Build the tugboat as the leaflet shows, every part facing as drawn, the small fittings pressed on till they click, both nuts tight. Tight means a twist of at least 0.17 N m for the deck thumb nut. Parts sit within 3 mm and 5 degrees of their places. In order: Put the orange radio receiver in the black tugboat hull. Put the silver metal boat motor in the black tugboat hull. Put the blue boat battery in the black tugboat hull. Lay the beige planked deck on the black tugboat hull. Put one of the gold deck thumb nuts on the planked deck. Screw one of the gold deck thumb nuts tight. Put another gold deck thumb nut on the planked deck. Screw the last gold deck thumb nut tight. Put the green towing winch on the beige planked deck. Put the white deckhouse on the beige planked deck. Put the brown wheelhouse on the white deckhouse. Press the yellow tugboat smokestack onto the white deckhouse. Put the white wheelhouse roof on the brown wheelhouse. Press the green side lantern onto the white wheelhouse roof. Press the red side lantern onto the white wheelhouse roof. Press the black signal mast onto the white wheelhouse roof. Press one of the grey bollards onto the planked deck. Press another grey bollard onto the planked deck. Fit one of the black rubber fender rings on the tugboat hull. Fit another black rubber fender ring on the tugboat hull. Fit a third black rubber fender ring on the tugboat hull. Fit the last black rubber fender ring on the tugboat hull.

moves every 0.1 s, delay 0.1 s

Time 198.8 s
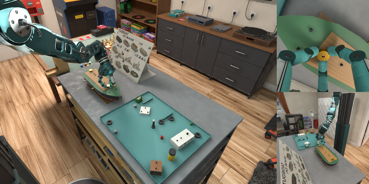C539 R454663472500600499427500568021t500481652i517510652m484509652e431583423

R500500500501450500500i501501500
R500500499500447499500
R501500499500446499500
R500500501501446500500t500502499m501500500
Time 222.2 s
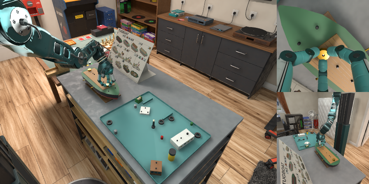C539 R453662475500600501414500552017t500484651i516509652m485509652e428588420

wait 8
Rt500515492i479488487m520490488
Rt500506497i492495496m508496496
Rt500499500i501500500m499500500
Rt500499500
Rt500499500i501501500m499501500
Rt500498500i502501500m499501500
Rm498501500
hold
hold
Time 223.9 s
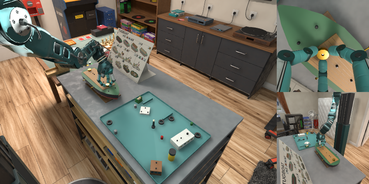C539 R452662475500600501414499551025t500480652i519511652m482510652e428588420

hold
R500500500500498500500
R500501500500480500500
R499501500500458500500t500499500
R499501499500446499500
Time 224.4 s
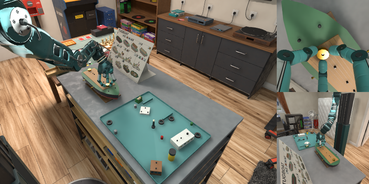C539 R452663475499600501406499534026t500479652i519511652m481511652e428590418

R499500499501444499500
R500500499501444499500
R501500499501444499500
R501500500500444499500
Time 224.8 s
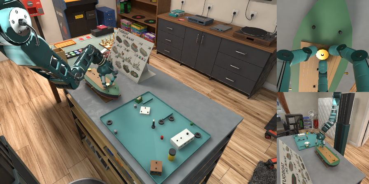C539 R452662475500600501410500456027t500478652i519511652m481511652e426603403

R501500500500447499500t500501500i499500500m501500500
R501500500501464499500t500504500i496498500m504498500
R501500500501484500500
Rt500504500i496498500m504498500
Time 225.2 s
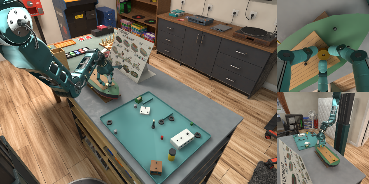C539 R452662475501600501453502412023t500481652i518510652m483510652e428607395

Rt500502499i497498498m503498498
Rt500510495i486492492m513492492
Rt500517490i477487485m522487485
R500500500t500519489i474485483m525486483
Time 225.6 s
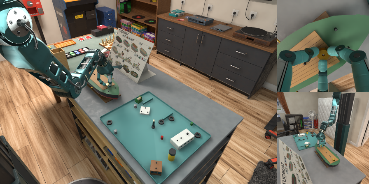C539 R452663475500600501454501411019t500483652i516510652m485509651e428607394

Rt500517491i477486485m522487486
Rt500512494i483490490m516491491
hold
R500499500500507500500
R500500500500516500500
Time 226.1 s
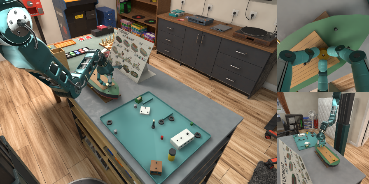C539 R452663475500600501454501411018t500483651i516509651m485508651e428607394

R500500500500522500500
R500499499500523500500
R500500499500523500500
R500500500500523500500
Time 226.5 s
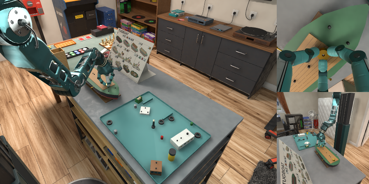C539 R452663475500600501431501427018t500483651i516509651m485508651e427606396

R500499499500524501500
R500499499500523501500
R500500499500523500500t500513494i482489490m517490490
R499500499499523500500
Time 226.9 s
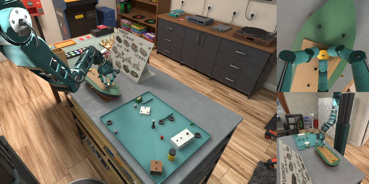C539 R452663475500600502409501458018t500483651i516509651m485508651e426604402

R499499499499523500500t500512494i483490490m516491491
R499500499500523500500
R499500499500523500500t500515493i481489489m519490489
R499499499500523501500t500517491i478487486m521488487
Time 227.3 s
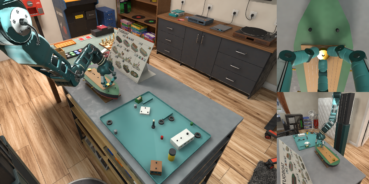C539 R452663475501600502401501490018t500483651i516509651m485508651e426600408

R499500499500523501500t500519490i476486484m523487485
R499500499500523501500
R499499499499523501500t500518490
R498499499499522501500
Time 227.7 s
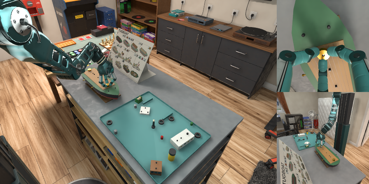C539 R453663475500600502402500519017t500484651i516509651m486508651e426596412

R498499499500516500500
R498499499500507500500
hold
hold
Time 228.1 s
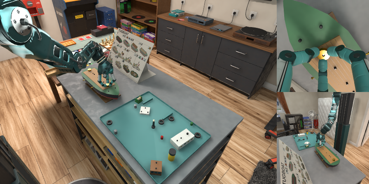C539 R453663475501600502408500540017t500484651i516509651m486508651e427591417

R499499499500500500500
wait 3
Rt500513494i482489490m517491491
Rt500504499i495497498m505497498
Rt500499500i501500500m499500500
Rt500499500
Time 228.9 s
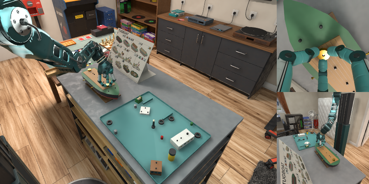C539 R453662475501600501408501540018t500483651i516509652m485508652e427591417

Rt500498499i501501499m499501499
hold
Ri501501500m499500499
R500500500
R500500500500495501500
R499500500499476501500
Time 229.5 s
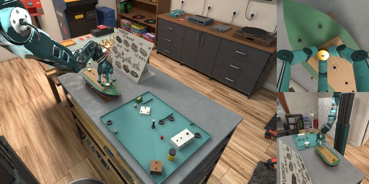C539 R452662475501600501408500540024t500480651i518511651m483510651e427592417

R498501500499456500500
R498500499499446500500
R499500499500445500500
R500500500501445500500
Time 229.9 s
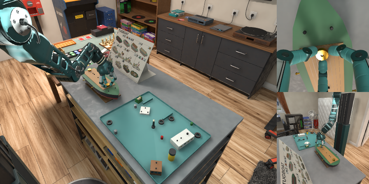C539 R452663475500600499401500489025t500479651i518511652m483510651e426599408

R500500500501450500500t500498501i499499501m500500502
R501500500501469499500i498499501m501499502
Ri497498501m502499501
R500500500500499500500i499499500m504498500
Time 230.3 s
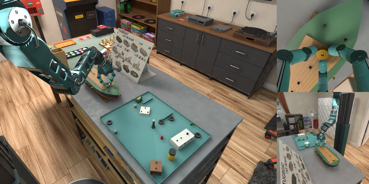C539 R452662475500600500428500431026t500478652i518510652m483510652e427606398

R500500500t500506498i493496497m506496497
Rt500513494i484491491m515492491
Rt500520490i476486484m522487484
Rt500513494i482490489m516491490
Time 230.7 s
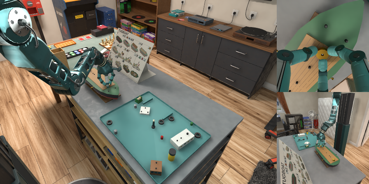C539 R452663475500600500429500430020t500480651i516509652m486508651e427606397

Rt500513494i482490489m516491490
Rt500515493i480488487m518490488
R501499501500502500500t500517491i477487485m521488486
R500499501500509500500t500518491i476486484m522488485
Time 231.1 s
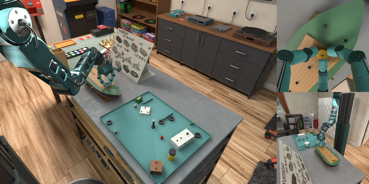C539 R452663475500600500428500430018t500481651i515509651m487507651e427606397

R500499500500516500500
R501499501500520500500
R501499501500521500500t500516492i480489487m519489488
R501499500500521500500t500518491i478487485m521488486
